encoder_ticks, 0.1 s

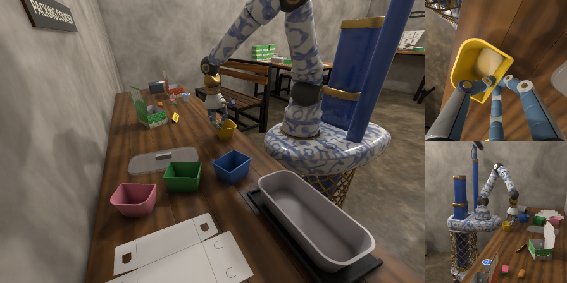R joints -21 22 -57 122 22 50 -44, 366 -169 61, -6 1 -100, 99 -9 -7, 0, tips 0 -9 147, 7 5 146, -5 4 146. Torso joints 441. Base. Camera 663 534 422, -31 -81 -50, -92 39 -6
1812,2300,1404,3441,2296,2622,1550,0,0,-9,147,7,5,146,-5,4,146,441,0,0,2048

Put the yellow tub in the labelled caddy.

1774,2263,1373,3426,2254,2661,1596,0,0,3,140,-5,-2,139,6,-4,138,441,0,0,2048
